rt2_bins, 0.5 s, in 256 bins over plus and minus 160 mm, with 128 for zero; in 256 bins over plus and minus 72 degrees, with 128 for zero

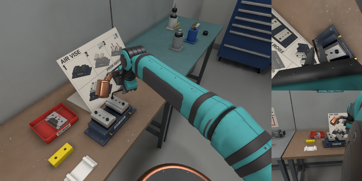R 416 -271 985, 31 -17 -94, -67 67 -34, 16. Camera 165 256 1525, 25 -69 -68, -94 -34 0

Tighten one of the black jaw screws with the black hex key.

0 125 124 127 145 146 131 254
